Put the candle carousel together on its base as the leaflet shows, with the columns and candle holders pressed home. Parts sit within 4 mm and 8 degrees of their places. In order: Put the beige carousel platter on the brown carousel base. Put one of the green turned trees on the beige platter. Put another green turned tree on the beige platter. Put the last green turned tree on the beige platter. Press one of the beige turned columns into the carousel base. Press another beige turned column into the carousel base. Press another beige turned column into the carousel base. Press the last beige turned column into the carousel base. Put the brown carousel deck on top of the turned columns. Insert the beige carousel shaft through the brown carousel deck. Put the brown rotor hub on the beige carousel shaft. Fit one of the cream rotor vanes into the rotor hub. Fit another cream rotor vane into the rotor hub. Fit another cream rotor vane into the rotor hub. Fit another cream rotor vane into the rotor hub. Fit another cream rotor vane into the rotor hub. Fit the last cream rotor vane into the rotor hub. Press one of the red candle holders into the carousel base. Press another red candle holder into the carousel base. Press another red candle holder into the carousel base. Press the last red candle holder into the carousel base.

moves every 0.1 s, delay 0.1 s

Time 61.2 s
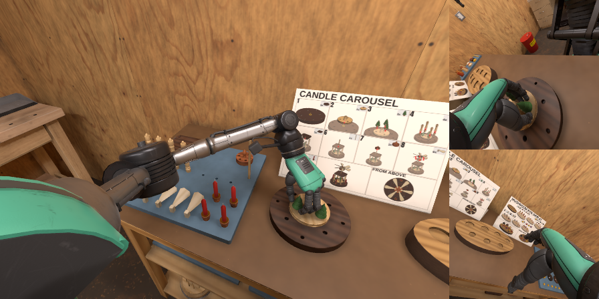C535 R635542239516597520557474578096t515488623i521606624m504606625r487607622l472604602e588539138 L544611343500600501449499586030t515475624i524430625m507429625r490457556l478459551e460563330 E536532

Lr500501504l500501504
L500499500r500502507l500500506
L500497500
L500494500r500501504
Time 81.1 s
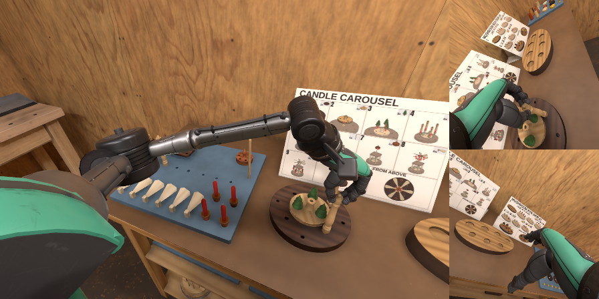C535 R635542238516597520557474578096t515488623i521606624m504606625r487607622l472604602e588539138 L557588327500600500401500489010t514466624i523442625m506440625r490458556l478458551e450557333 E536532

L498503497503500498500t502482494i499508497m500510495r500499500
L498506498t502482494m500511495
L499508499
L500506500
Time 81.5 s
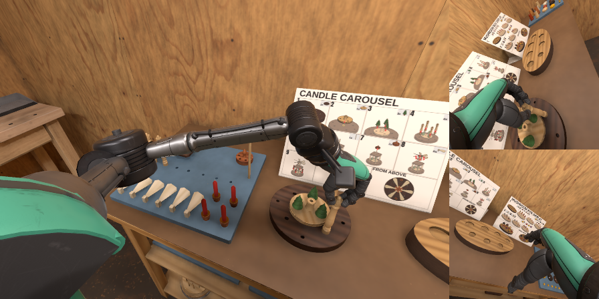C535 R635542238516597520557474578096t515488623i521606624m504606625r487607622l472604602e588539139 L557589326503600503401503489009t514466624i524443624m506440625r490457556l478458551e449558332 E536532

L500504500
L500501500
L500498500
hold
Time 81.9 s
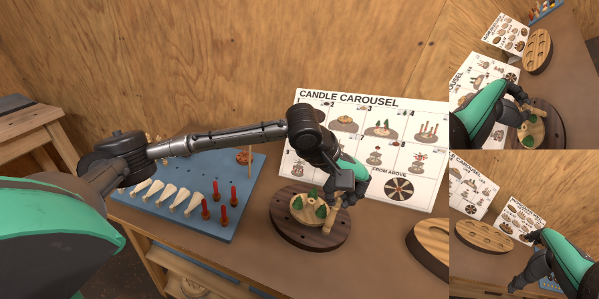C535 R635542238516597520557474578096t515488623i521606624m504606625r487607622l472604602e588539138 L557589326502600503401502489009t514466624i524443624m507440625r490457556l478458551e449558332 E536532

Lt503482494
L499498500
hold
Lt502486495i498506498m499508496
Lt501495499i499502500m500503499
Lt500501500i500499500m500499500
Lt500502500
Lt500502500i500498500m500498500
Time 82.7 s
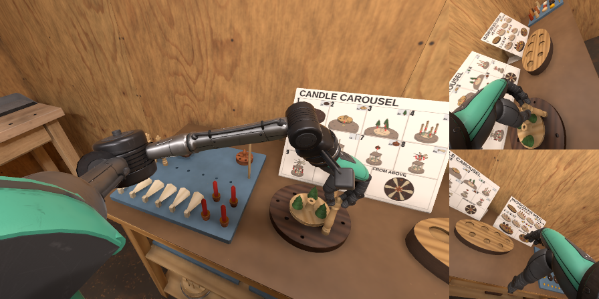C535 R635542238516597520557474578096t515488623i521606624m504606625r487607622l472604602e588539138 L557589326502600503401503489013t514468624i524442625m507438626r490457556l478458551e449558332 E536532

Lt500502500i500498500m500498500
L500500500t500505500i500493500m500494500r500501501l500501501
Lt501507500i500491500m500494500r500500503l500502504
Lr500502506l500501503
Lt501503500r500501503l501502503
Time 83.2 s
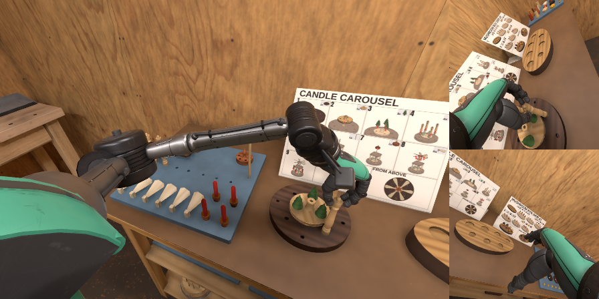C535 R635542238516597520557474578096t515488623i521606624m504606625r487607622l472604602e588539138 L557589326502600503401503489025t514473624i524434625m507432626r490457558l478460554e449558332 E536532

Lr500503504l501501504
Lr500502504l501501504
hold
L500498500
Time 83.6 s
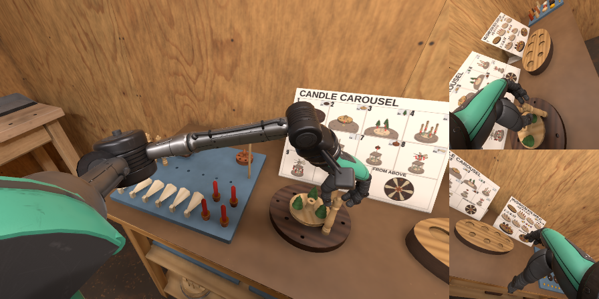C535 R635542238516597520557474578096t515488623i521606624m504606625r487607622l472604602e588539138 L557589326502600503401502489029t515475624i524432625m507431626r490461564l479461558e449558332 E536532

L500495500r500499501l500500501
L500487500r500499501
L499480500
L493477504
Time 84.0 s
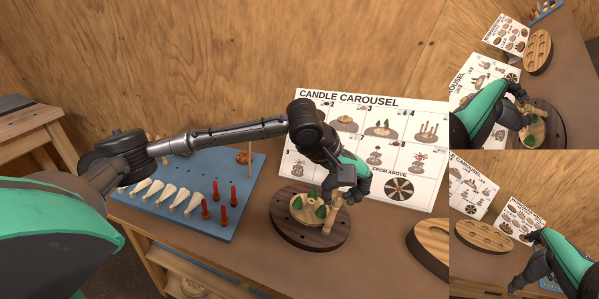C535 R635542238516597520557474578096t515488623i521606624m504606625r487607622l472604602e588539138 L557585326502600503401503489029t515475624i524432625m507431626r490460565l479461559e450556333 E536532

L484478510
L470481518500499500500e472486499
L459485525500498500500
L451489531499497501500
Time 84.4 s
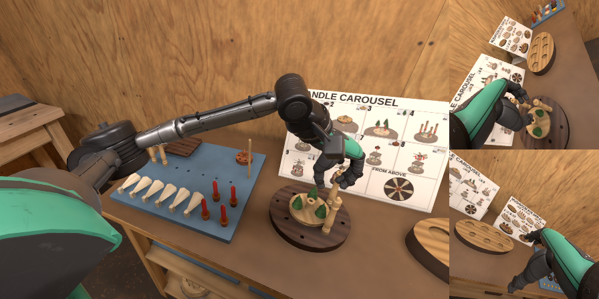C535 R635542239515597521557474578096t515488623i521606624m504606625r487607622l472604602e588539138 L548577332502600503401503488029t515475624i524431625m507431626r490460566l479461559e438551332 E536532

L448494533499497501500
L447497534500497501500
L447499533500497501500
L447500533499496501500
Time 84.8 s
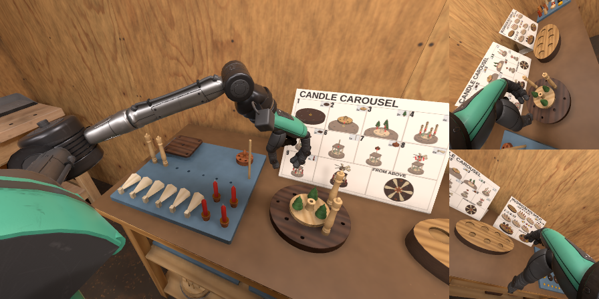C535 R635542239515597520557474578096t515488623i521606624m504606625r487607622l472604602e588539138 L525575346502600503401502484029t515475624i524431625m507431626r490460566l479461559e418546325 E536532

L447500533499496501500
L447501534499496501500
L447502534499496500500
L448504534500496500500
